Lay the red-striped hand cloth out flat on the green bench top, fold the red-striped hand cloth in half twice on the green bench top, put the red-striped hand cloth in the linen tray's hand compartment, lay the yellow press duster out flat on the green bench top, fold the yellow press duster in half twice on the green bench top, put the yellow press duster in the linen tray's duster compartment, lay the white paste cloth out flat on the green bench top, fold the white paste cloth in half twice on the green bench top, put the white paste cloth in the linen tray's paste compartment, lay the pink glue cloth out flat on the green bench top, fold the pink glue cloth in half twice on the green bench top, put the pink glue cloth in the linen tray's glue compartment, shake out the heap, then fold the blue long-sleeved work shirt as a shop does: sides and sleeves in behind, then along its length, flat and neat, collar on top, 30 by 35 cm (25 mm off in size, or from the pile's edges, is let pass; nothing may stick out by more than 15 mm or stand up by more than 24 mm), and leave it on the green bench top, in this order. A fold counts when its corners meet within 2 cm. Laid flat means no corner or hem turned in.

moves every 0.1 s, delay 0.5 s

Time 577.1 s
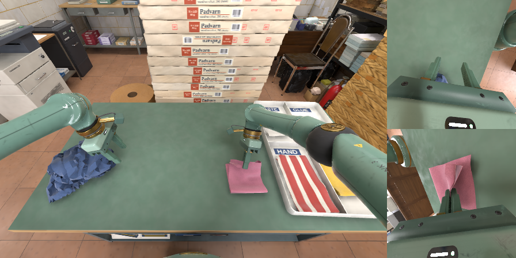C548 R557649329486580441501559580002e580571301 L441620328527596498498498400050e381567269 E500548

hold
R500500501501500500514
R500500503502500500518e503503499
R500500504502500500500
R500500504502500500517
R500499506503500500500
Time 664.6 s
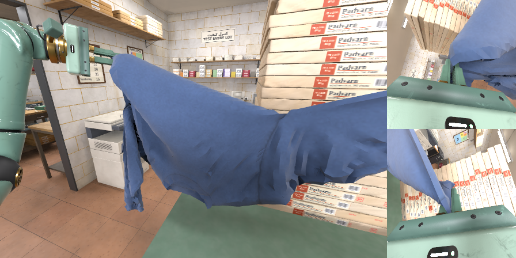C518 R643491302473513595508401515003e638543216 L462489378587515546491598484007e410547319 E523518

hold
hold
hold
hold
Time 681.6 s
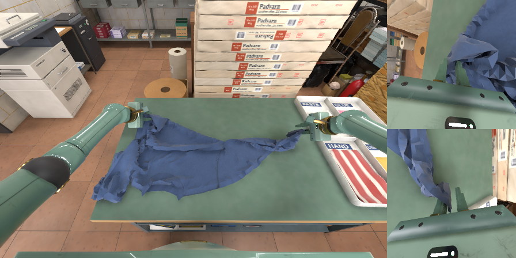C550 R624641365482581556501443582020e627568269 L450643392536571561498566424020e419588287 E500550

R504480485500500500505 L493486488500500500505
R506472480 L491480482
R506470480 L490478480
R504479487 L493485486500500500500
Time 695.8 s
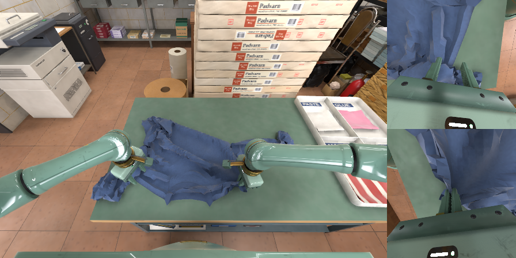C550 R551657309495600500483499599003e613571283 L452653315506600496455499411046e394588267 E500550

L501507501
L501507501500500501493
L500504499
L499503497500500500487
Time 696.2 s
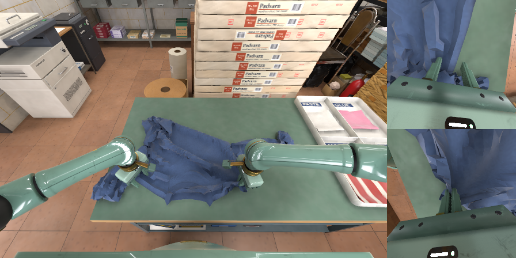C550 R551657309495600500483499599003e614571283 L452661315505600494450498413046e397591267 E500550

L497503495
R500499500 L496503495499500500493
L497503495
L497503495499500501491
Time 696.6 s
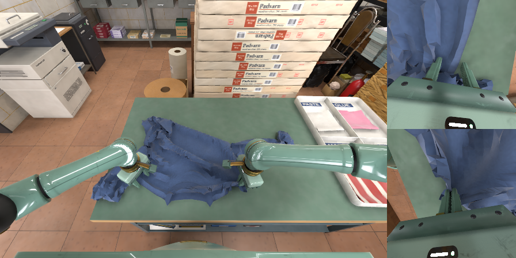C550 R551657309495600500483499599003e614571284 L453663316505600495450498413039e398592267 E500550

L497503494
L497503494499500500494
L497503494
L497503494499500500495
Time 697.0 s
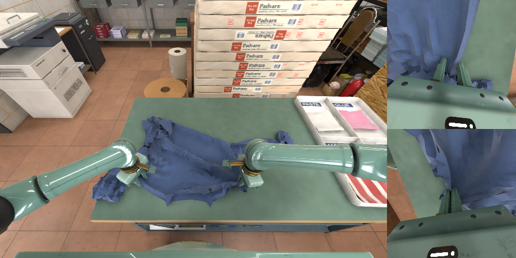C550 R551657309495600500483499599003e614571284 L452663315505600495450499413027e397591266 E500550

L497503494
L497503494
L497502494
L496501494
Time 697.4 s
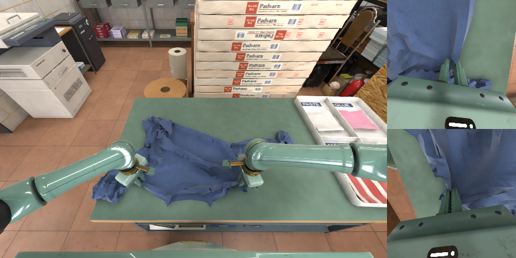C550 R551657309495600500483499599003e614571283 L451663314505600496450499413013e396591265 E500550

L497501496499500501495
hold
hold
hold
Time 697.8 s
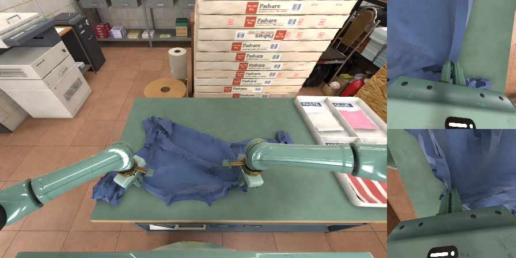C550 R551657309495600500483499599003e614571283 L451663312505600495450499413007e395591264 E500550

hold
R501491502501499501500 L500490501501496499500
R502482505503498502500 L501478504502493498500
R502477507503497502500e509485500 L502471507503492498500
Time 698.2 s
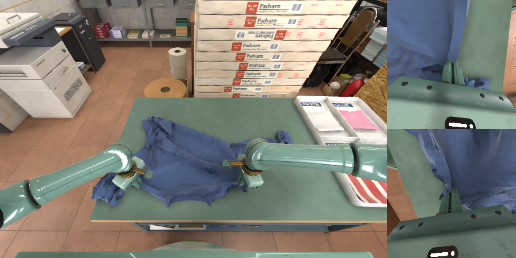C550 R551657309495600500483499599003e614571283 L450663311505600495450498413003e394591263 E500550

R502477508503497502500 L503471507503492498500
R502478507503497502500 L502472507502492497500
R502478506503497502500 L501471507502492497500
R501477507503497502500 L501471506503492498500
R501477507503497502500 L503470507503492498500
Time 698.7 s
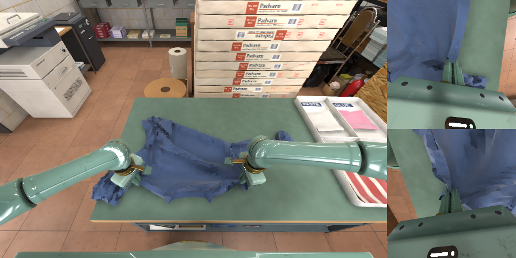C550 R551652310493600503482496598003e616569283 L450657312507600498456501410003e393589263 E500550

R502472510504499502500 L503467510504494497500
R502465513506501503500 L503462514505497496500
R502462515506502503500 L502461515505498496500
R501462515506502503500 L501461515506497497500
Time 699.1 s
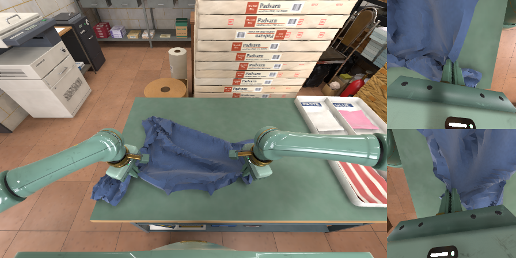C550 R552642313489599507477491597003e619564282 L451644315510599503467506406003e390584264 E500550

R502463515506503503500 L501462514506498497500
R502462515506503503500 L501463515506498497500
R502462515506502504500 L501462515506497496500
R502462516506502504500 L502462515506497496500e499490507
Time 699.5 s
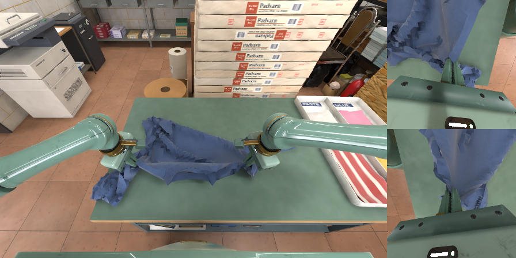C550 R553627319485598515478482596003e624556280 L452627321515598511475514404003e386577268 E500550

R502462515506502503500 L502461515506498497500
R502461515506502503500 L502462515506498497500
R501460515506503503500 L501461515506498496500
R501460515506503504500 L501460515506498496500
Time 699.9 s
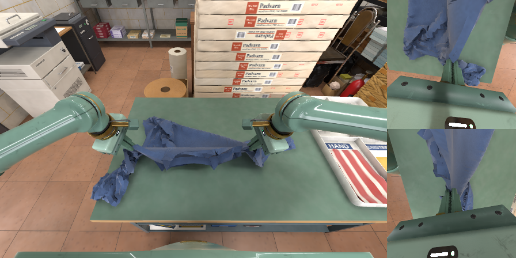C550 R553613325482596523482474595003e626551279 L452613327518596519479523405003e385573270 E500550

R501461514506502504500 L501460514506497497500
R502461514506502503500 L501461513506497497500
R503459512508503502500e501483498 L501458511507498498500
R502457510509503501500 L501456510509498499500
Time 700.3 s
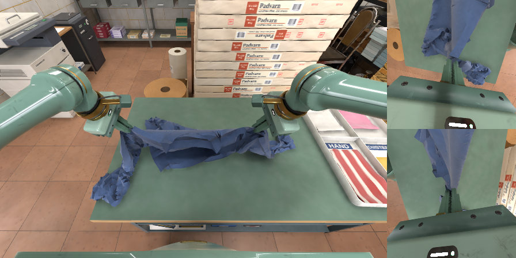C550 R554597331478592531486465593003e628545277 L453597333522593528484532407003e385568273 E500550

R502455509509502501500 L502455510510497499500
R502455509509502500500 L503455511510497499500e506485512
R502455510510502500500 L503456511509498499500
R501455509510503500500 L502456510509498499500
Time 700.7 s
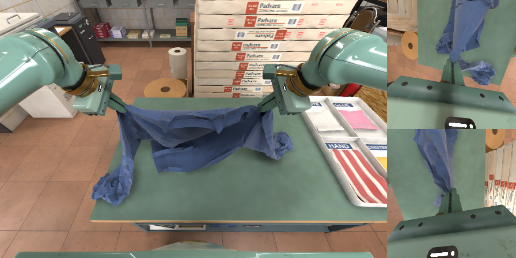C550 R555580338475588540492457590003e628540277 L453580339526589537489540409003e385561277 E500550

R500454509510503501500 L502455509510497500500
R500453508509502500500 L502454509510497500500
R502454509509502500500 L502454509510498499500
R502455510510503501500 L503454509510498499500e511482511
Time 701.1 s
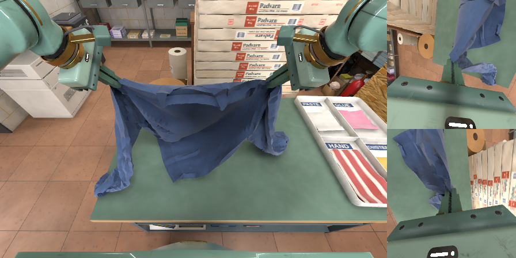C550 R556559342476581554495444583003e628531276 L454558344525583550492554416003e387552283 E500550

R502455510510503501500 L503454509510497499500
R503454509510502500500 L503454508509497500500
R502453506509501500500 L502455505508499500500
R502454503508501500500 L501455502508500500500
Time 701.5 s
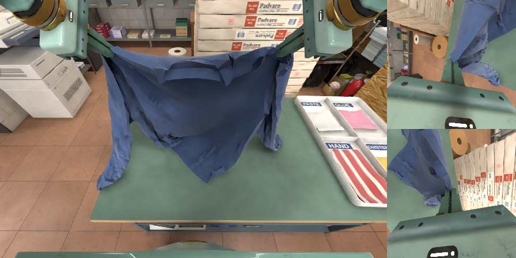C550 R556539346477573564498434575003e627525277 L455539349524575562496565424003e390543287 E500550

R501455501507500500500 L500455501508500500500
R501455501507500500500e493481499 L500455501508500500500e511480505
R501455501508500500500 L501455501507500500500
R500455501508500500500 L500454501507499500500
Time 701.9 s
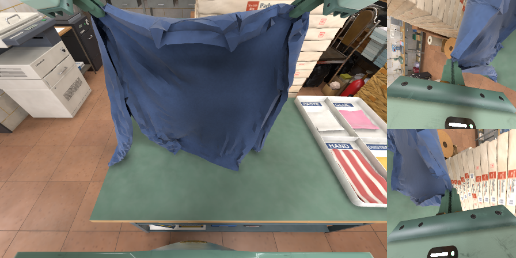C550 R557520350479564574501424565003e624519278 L456519352522567571498573432003e394533291 E500550

R500455501507501500500 L500454500508499499500
R501454501507501500500 L499454500508500500500
R501455502508500500500 L499454500507500500500e516479503
R500459502508500500500 L500457500507500500500
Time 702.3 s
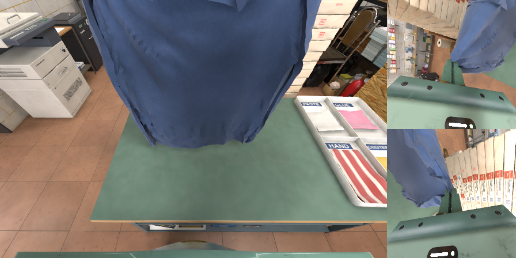C550 R557504351479557579501419559003e622513278 L457503353522560577498579439003e398527293 E500550

R501474501 L501473500
R500490500 L500490500
hold
hold
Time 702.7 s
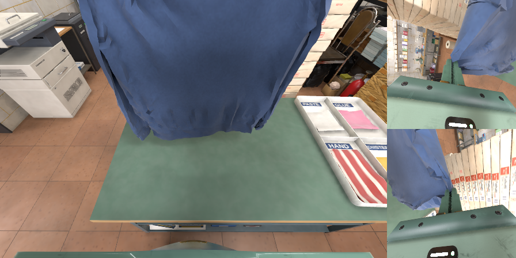C550 R557485352479549584501414551003e617506279 L456483353522552582498585447003e403517294 E500550

L500499499501500500500
E500497
E500479
E500451
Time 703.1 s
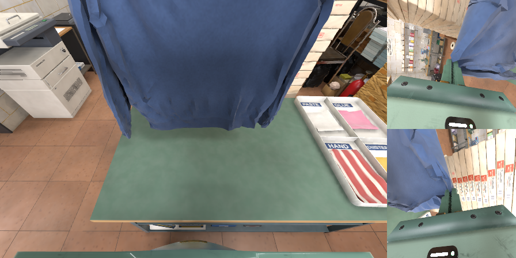C550 R557477353479545587501411546003e614502280 L457474353522548585498587451003e407511294 E500550

R500499499 E500425
E500416
E500431
hold
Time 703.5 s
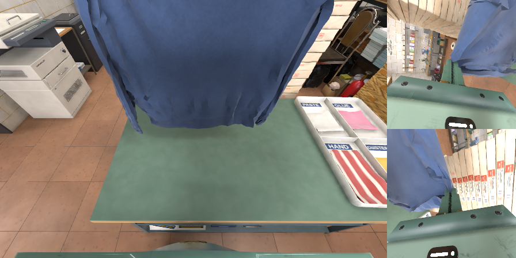C549 R557477353479545587501411546003e614502280 L457475353522548585498587451003e407512294 E500549

hold
hold
hold
hold
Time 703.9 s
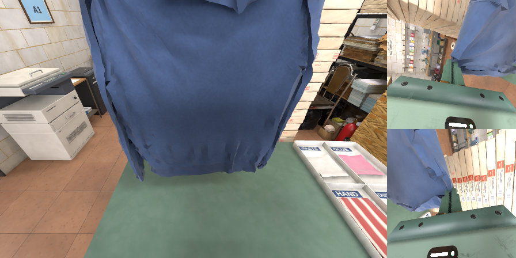C533 R557483350479545587501411546003e614508277 L456481351522548585498587451003e407518292 E500533

hold
hold
hold
hold
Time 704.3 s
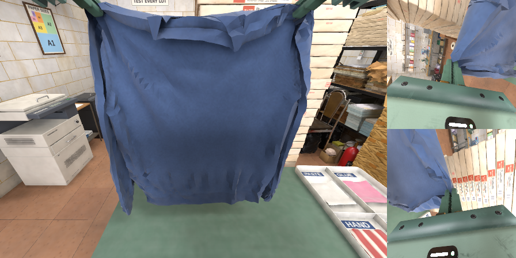C527 R557485350479545587501411546003e614510277 L456483350522548585498587451003e407520291 E500527

hold
hold
hold
hold
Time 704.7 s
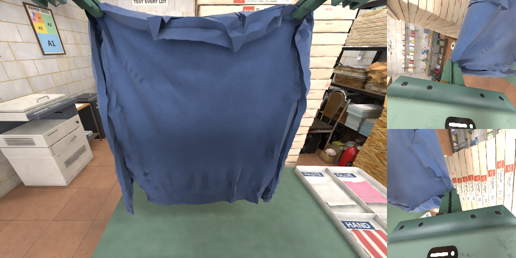C527 R557485350479545587501411546003e614510277 L456483350522548585498587451003e407520291 E500527

hold
hold
hold
hold
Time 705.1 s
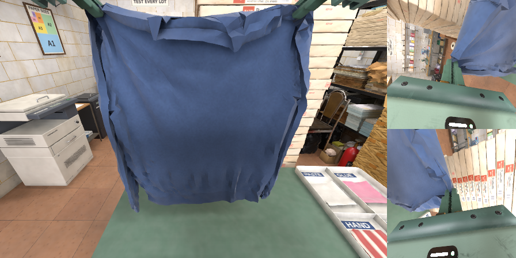C527 R557485350479545587501411546003e614510277 L456483350522548585498587451003e407520291 E500527

hold
hold
hold
hold
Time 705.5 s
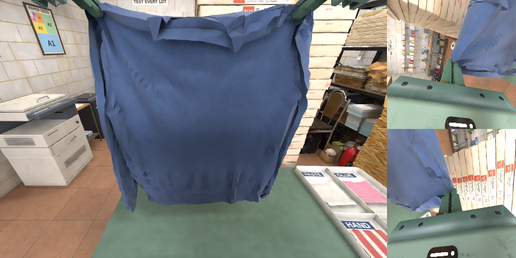C527 R557485350479545587501411546003e614510277 L456483350522548585498587451003e407520291 E500527

hold
hold
hold
hold
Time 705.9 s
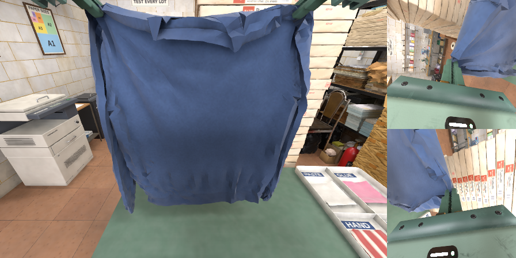C527 R557485350479545587501411546003e614510277 L456483350522548585498587451003e407520291 E500527

hold
hold
hold
hold
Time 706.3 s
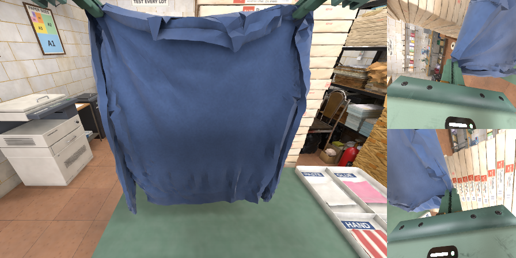C527 R557485350479545587501411546003e614510277 L456483350522548585498587451003e407520291 E500527

hold
hold
hold
hold
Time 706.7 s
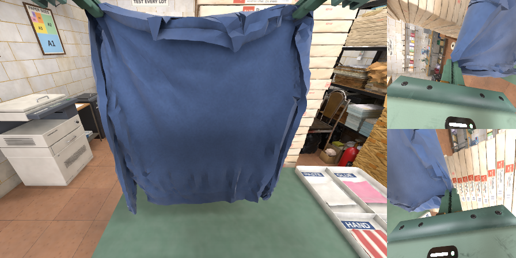C527 R557485350479545587501411546003e614510277 L456483350522548585498587451003e407520291 E500527

hold
hold
hold
hold
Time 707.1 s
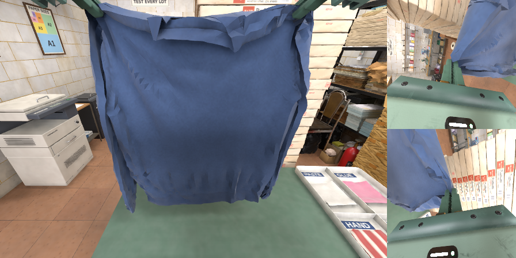C527 R557485350479545587501411546003e614510277 L456483350522548585498587451003e407520291 E500527

hold
hold
hold
hold
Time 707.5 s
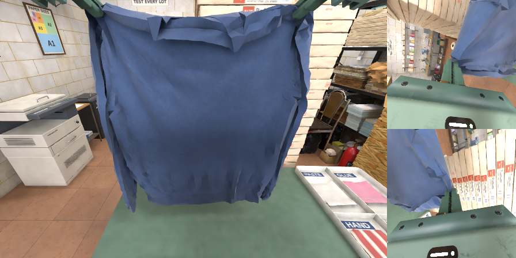C527 R557485350479545587501411546003e614510277 L456483350522548585498587451003e407520291 E500527

hold
hold
hold
hold
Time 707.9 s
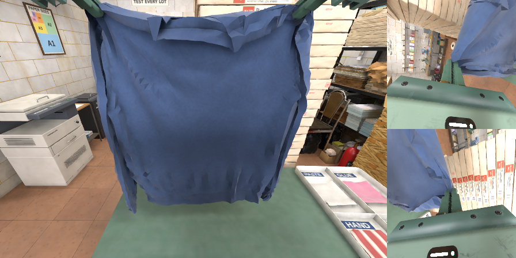C527 R557485350479545587501411546003e614510277 L456483350522548585498587451003e407520291 E500527

hold
hold
hold
hold
hold
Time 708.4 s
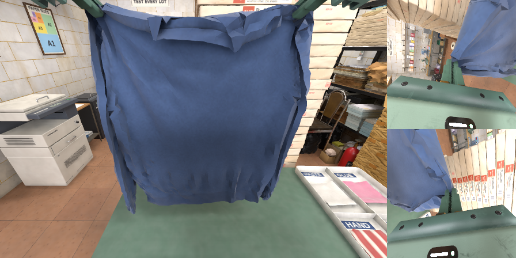C527 R557485350479545587501411546003e614510277 L456483350522548585498587451003e407520291 E500527

hold
hold
hold
R500516489498500500500 L500516489497500500500
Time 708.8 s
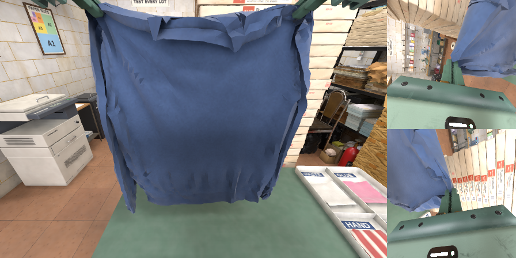C527 R557485350479545587501411546003e614510277 L456483350522548585498587451003e407520291 E500527

R500533479495500500500 L500533480494500500500
R501540475493500500500 L500541476493500500500
R501531483 L499531484
R499484525509500500500 L499486526509501500500
R498433570524500500500 L498436572524500499500
R499430574525500500500 L497434576525499500500
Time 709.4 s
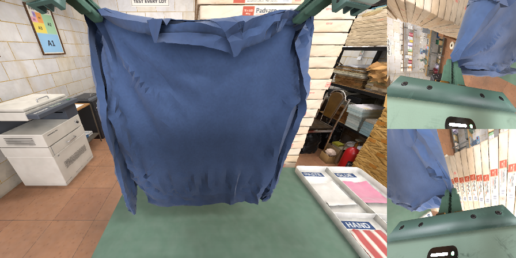C527 R557492346479547585501413549003e617513275 L456490347522551583498586448003e403523289 E500527

R501464540516501500500 L497467541516498501500
R501508485500501500500e510503492 L499509484500499500500
R499553433483500500500 L500551432483500499500e462509483
R499579413473500500500 L499574412473500500500
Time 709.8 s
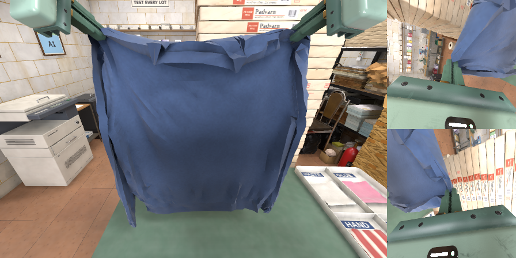C527 R557486356478538590501408539003e613514281 L456485357523541588498591458003e408526295 E500527

R500558441478500500500 L498555440478500501500
R501518486491500499500 L498517485490500501500
R500466538509499499500 L500466539509501500500
R500427573524499500500 L501427577524501500500
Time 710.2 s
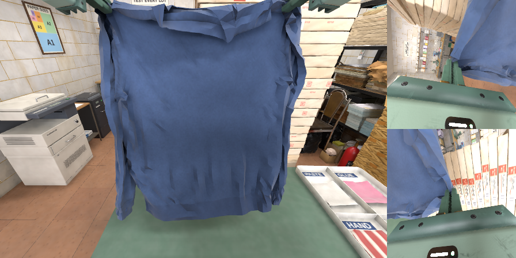C527 R556488354479536591502407538003e615515278 L456486355522539589499592460003e407528293 E500527

R501427570526500500500e465492529 L500428575526499500500
R502460537517501500500 L498460539517498500500
R500502490502501501500 L498502490503498500500
R497548443485501501500 L499546443485500499500e466509487
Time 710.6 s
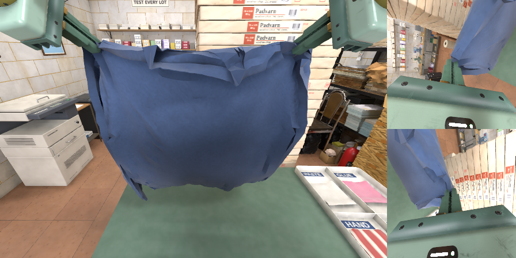C527 R556500342479550584501414551003e621517273 L455498343522553582498584446003e398527288 E500527

R497577418473500500500 L500575420473500500500
R499561438477500499500 L499560439477500501500
L499525477
R500477527506500499500 L501477527505501500500
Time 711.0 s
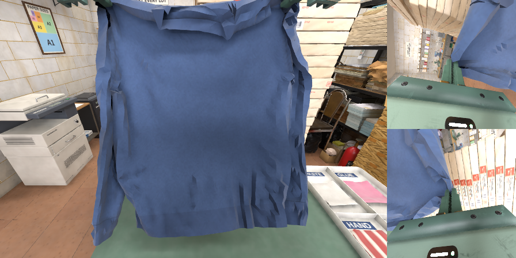C527 R556480362478529593501405530003e610514281 L455478364522532592498594467003e415527297 E500527

R501436567521499500500e471493527 L503437566521501500500
R503424577527500500500 L503426577527499500500e557495528
R504451548520501500500 L501453549519498500500
R501488505507501500500 L499488505508498500500
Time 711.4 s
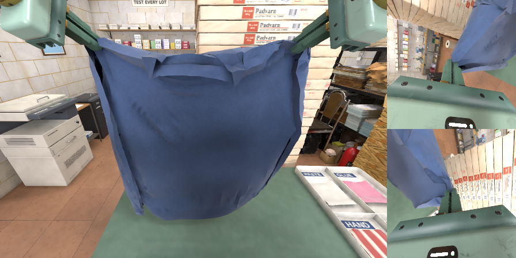C527 R556502340479551583502415552003e621517274 L455499342521554582499584445003e400529291 E500527

R498532456490500500500 L499533456490500499500
R498567422476500500500 L500568423476501500500e452507479
R500569426474500500500 L500569427475500501500
R501538459 L499540460483500501500
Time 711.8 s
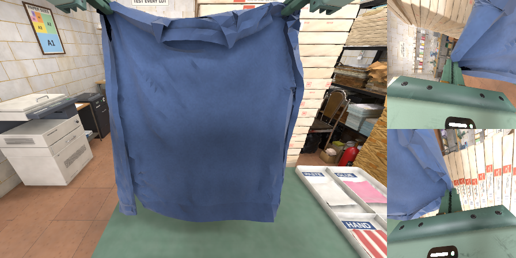C527 R556480363478530593501405531003e610514281 L456477366523534591498594465003e416527297 E500527

R501506494495500499500 L499508494493500500500
R501485517502500499500 L499486515502500500500
R501475524507500500500 L499475521508500500500
R502471523510500500500 L499470521510500500500e521501513
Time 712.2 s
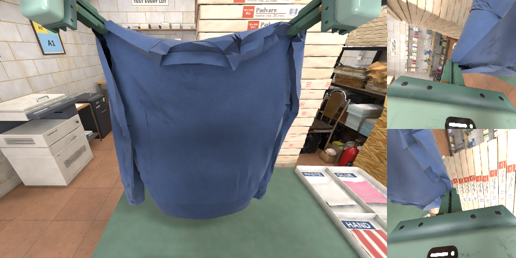C527 R556500342479548585502413549003e620517274 L457497345522550584499586449003e402530292 E500527

R502475516509500500500 L499474515509500500500
R502486508 L500486508
hold
hold
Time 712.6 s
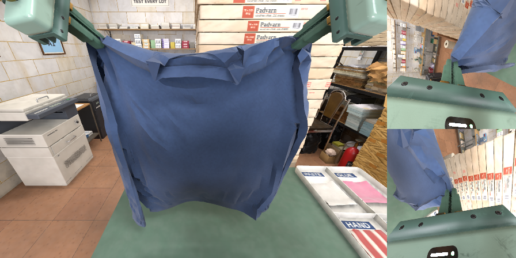C527 R556497344479549585501413550003e618516275 L456495347522552583498585447003e404528292 E500527

R500499499501500500500
hold
hold
hold
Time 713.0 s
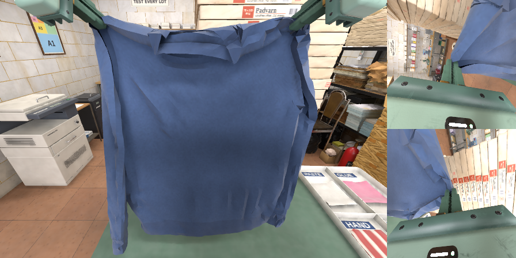C527 R557491349479542588501410544003e616515277 L456488352522545586498589454003e409528295 E500527

hold
R500499498 L500498497
hold
hold
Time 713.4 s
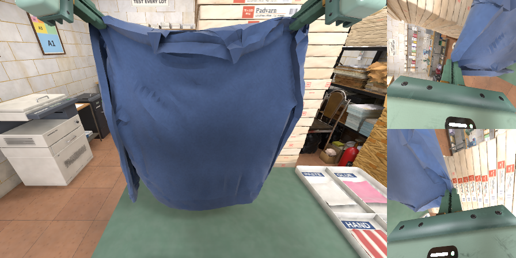C527 R557490349479542588501410543003e616515277 L456488351522545586498589454003e409529295 E500527

hold
R500499499
hold
hold
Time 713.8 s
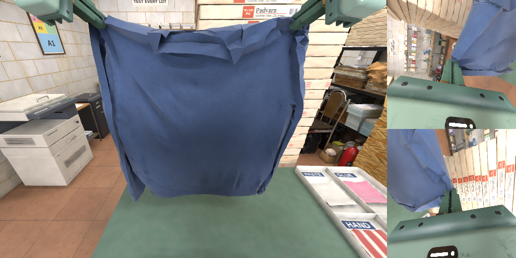C527 R557491349479542588501410543003e616515277 L456488351522545586498589454003e409528295 E500527

hold
hold
hold
hold
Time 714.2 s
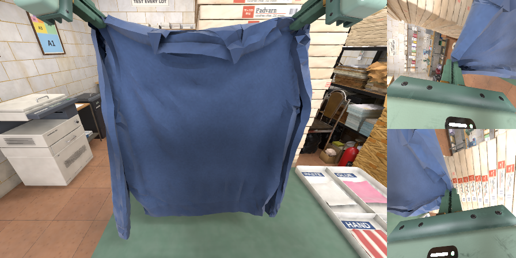C527 R557490349479542588501410543003e616515277 L456488351522545586498589454003e409528295 E500527

hold
hold
hold
hold
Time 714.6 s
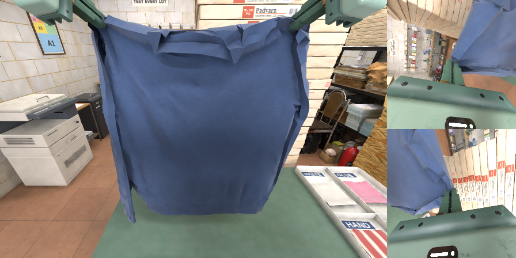C527 R557490349479542588501410543003e616515277 L456488351522545586498589454003e409528295 E500527

hold
hold
hold
hold
